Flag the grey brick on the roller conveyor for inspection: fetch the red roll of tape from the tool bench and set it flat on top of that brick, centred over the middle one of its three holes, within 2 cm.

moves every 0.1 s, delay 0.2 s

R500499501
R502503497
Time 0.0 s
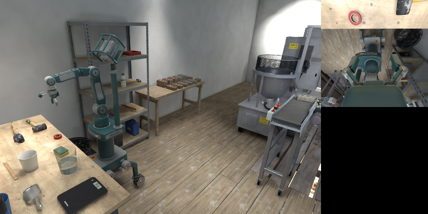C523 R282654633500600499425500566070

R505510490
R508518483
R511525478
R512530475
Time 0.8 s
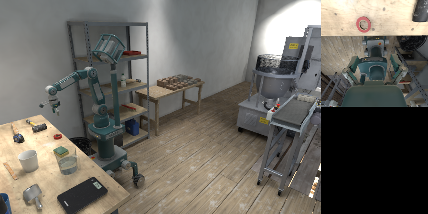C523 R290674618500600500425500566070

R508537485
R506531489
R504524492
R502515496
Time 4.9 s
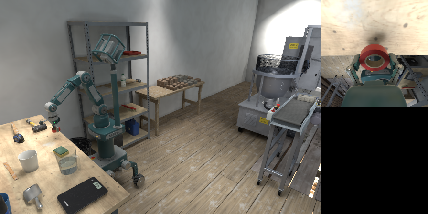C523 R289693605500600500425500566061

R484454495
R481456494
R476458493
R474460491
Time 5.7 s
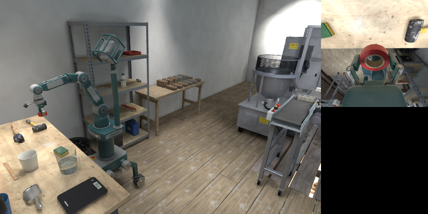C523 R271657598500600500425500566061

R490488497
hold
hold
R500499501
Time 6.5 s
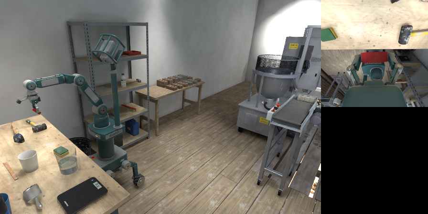C523 R266651596500600500425500566059

R508529503508500493500
R510534504510501491500
R513543505512501489500
R514548505513500488500
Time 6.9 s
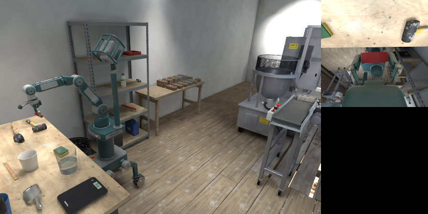C523 R269663597510599512425500566059

R515550505514500487500
R515549505514500487500
R513550504514500487500
R511548504514500488500
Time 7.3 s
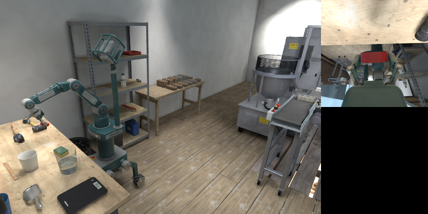C523 R275685599528591532425500566059

R508543504512500489500
R505535503510500491500
R502527502507500494500
R501521502504500497500
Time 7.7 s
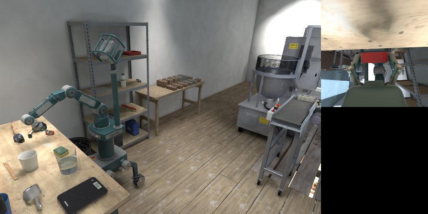C523 R279704600542578547425500566059

R500513501
R500507501
hold
R500499501500500500514
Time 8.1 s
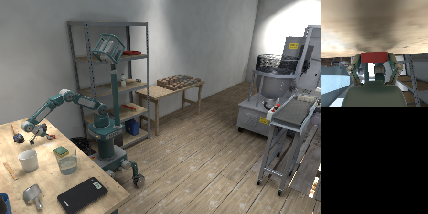C523 R279712600544575550425499566059

hold
hold
hold
R500498502499500501500
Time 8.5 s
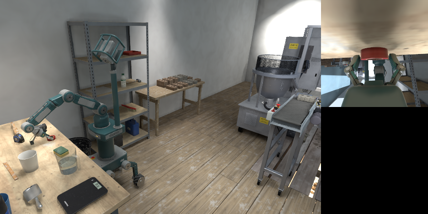C523 R279712600544574550425499566070

R500499502494500505500
R500501501488500510500
R500501501485500512500
R500501501485500513500
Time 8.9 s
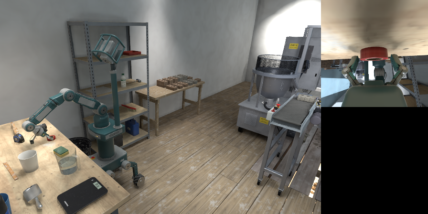C523 R279712600538582544425499566070

R500500501485500513500
R501500501485500513500
R500500501485500513500
R500501501485500513500
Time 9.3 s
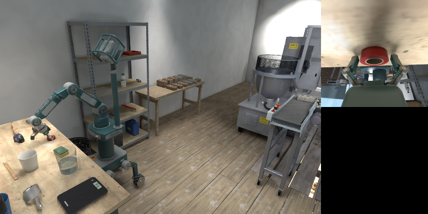C523 R279714600521595524425500566070

R500500501485500513500
R501500501486500513500
R501499501491500508500
hold
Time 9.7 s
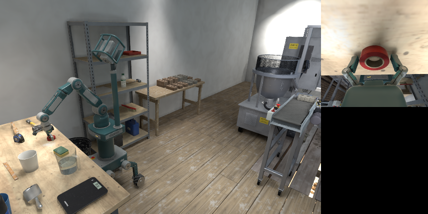C523 R279714600502600503425500567070

hold
R499498502500500500479
hold
hold
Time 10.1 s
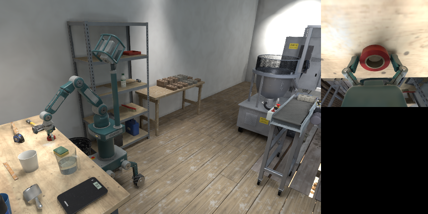C523 R279714600500600500425500567070

hold
hold
hold
R501498501
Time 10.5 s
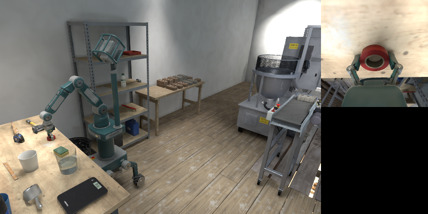C523 R279714600500600500425500567059

R500490501
R500480501
R500469501
R500460501
R498452500
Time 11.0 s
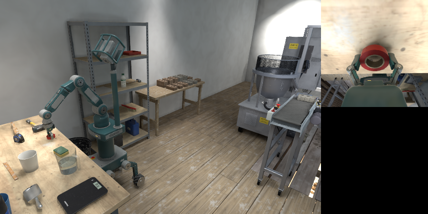C523 R279707600500600500425500567059

R495448500
R493446500
R490446499
R487447498
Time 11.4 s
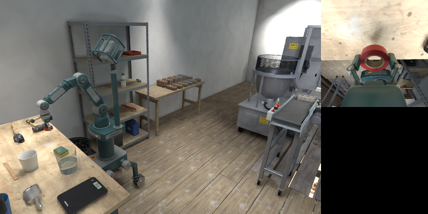C523 R278686600500600500425500566059

R485449497
R483451497
R481455497
R483462497
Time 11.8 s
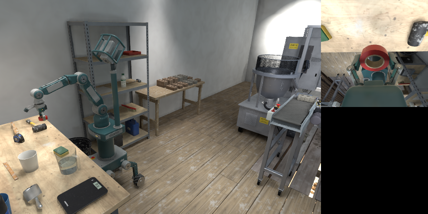C523 R271664598500600500425500566059

R486471497
R492483499
R497494501
R499499501500499500500
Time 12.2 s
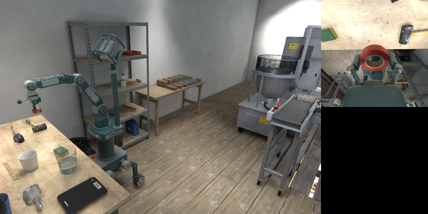C523 R266651596500600500425500566059

hold
hold
hold
B499501501
B497504502
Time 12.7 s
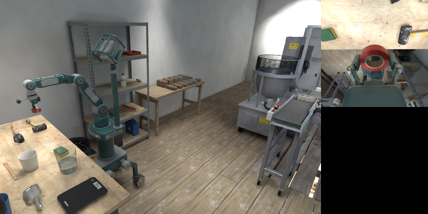C523 R265651596500600500425500566059

B495507503
B493510505
B491513507
B489515508
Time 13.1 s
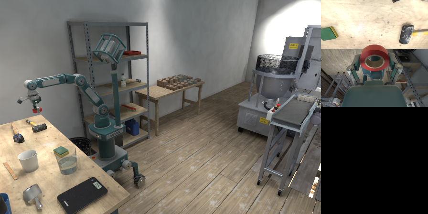C523 R269651595500600500424500565059

B487518510
B485520511
B484523512
B482526514
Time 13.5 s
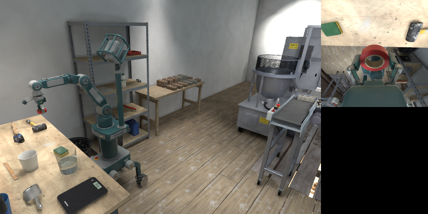C523 R282651592500600500422500563059

B480528516
B477531517
B476533518
B474535519
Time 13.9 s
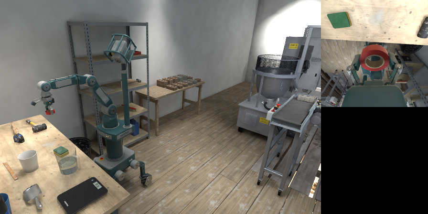C523 R301651587500600500419500559059

B473537520
B471540522
B469542523
B467544524
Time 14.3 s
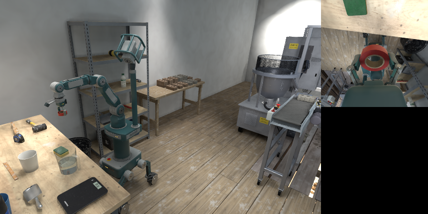C523 R328651582500600500416500554059

B466546525
B465548526
B464549527
B462551528
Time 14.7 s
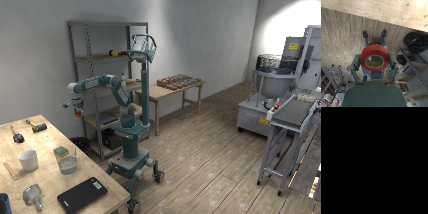C523 R362651579500600500412500548059

B461552529
B460554530
B459555530
B458556530
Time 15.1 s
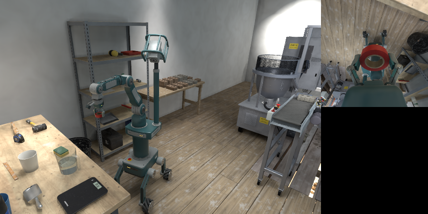C523 R400651578500600500408500540059

B457557531
B457558532
B456559533
B455559533
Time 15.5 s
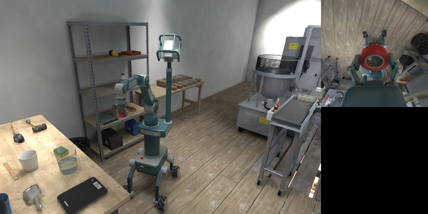C523 R443651581500600500405500531059

B455560533
B455561534
B454562534
B453562534
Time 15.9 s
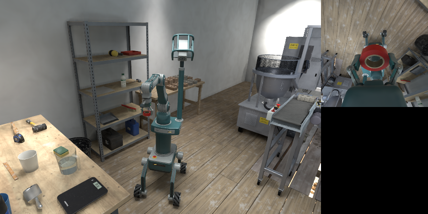C523 R487651588500600500402500521059

B453562534
B454561534
B454561534
B454561534
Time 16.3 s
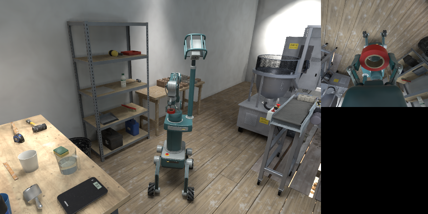C523 R531651600500600500401500511059

B454561533
B455560533
B455559533
B456559533
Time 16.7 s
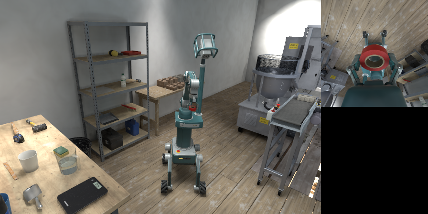C523 R574651616500600500400500501059

R499498502 B456559532
B457558532
B458557531
B459555530
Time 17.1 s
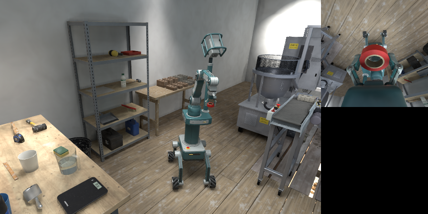C523 R612651636500600500400500491059

B460553530
B461552529
B462551528
B463550527
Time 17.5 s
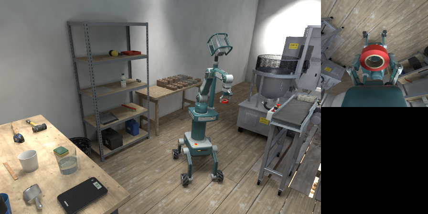C523 R646651657500600500402500482059

B465548526
B467546525
B468544524
B469541523
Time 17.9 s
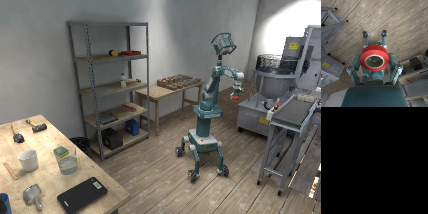C523 R675651679500600500403500474059

B470539522
B472538521
B474536520
B476534518
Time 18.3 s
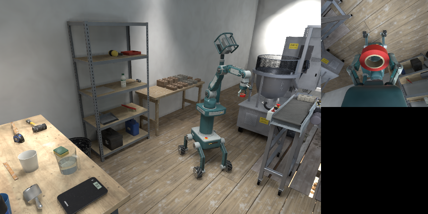C523 R697651698500600500405500468059

B478531516
B480528515
B481525514
B483523513
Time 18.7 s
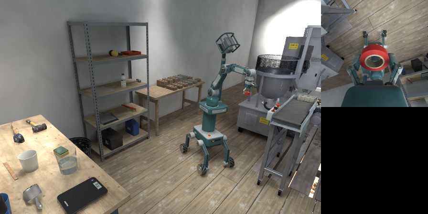C523 R714651714500600500407500463059

B485521512
B487518510
B489515508
B491513507
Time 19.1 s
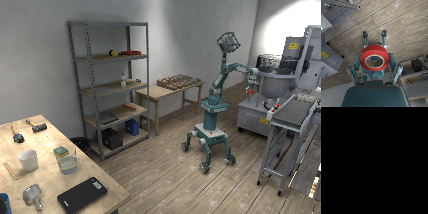C523 R724651726500600500408500460059

B493510505
B495507504
B497504502
hold
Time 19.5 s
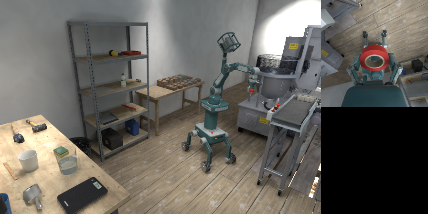C523 R729651732500600500409500458059

B501504502
B504510504
B507519506
B509527509
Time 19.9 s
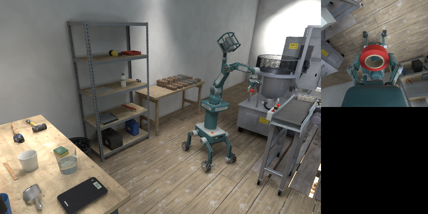C523 R731651732500600500409500458059

B511533512
B513538514
B515544516
B516549517
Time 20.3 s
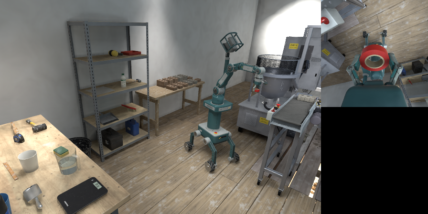C523 R750651736500600500411500455059

B518554519
B519558521
B520561522
B521564523
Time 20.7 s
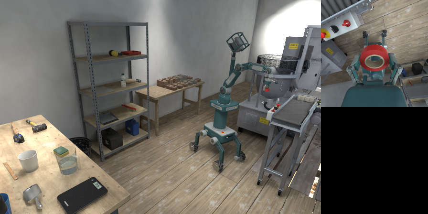C523 R781651743500600500414500450059

B522567524
B523569525
B522569525
B522568525
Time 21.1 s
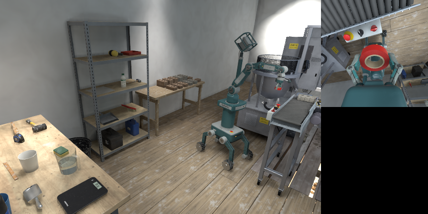C523 R819651755500600500417500443059

B522566524
B522565523
B521563523
B519560521
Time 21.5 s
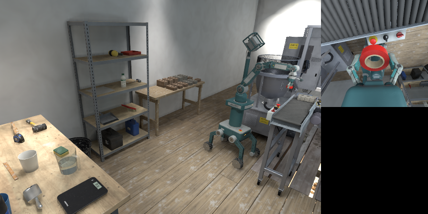C523 R857651770500600500422500438059

B518555520
B517551518
B516546517
B513540515
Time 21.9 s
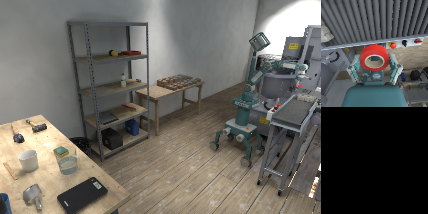C523 R887651785500600500426500433059

B511533512
B509527509
B507520507
B505513505
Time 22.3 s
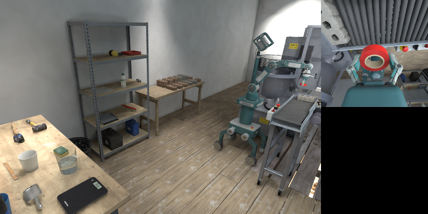C523 R906651795500600500428500430059

hold
hold
hold
hold
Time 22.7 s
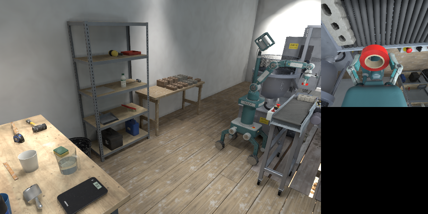C523 R909651797500600500429500430059

hold
R509504507
R518510512
R526516517
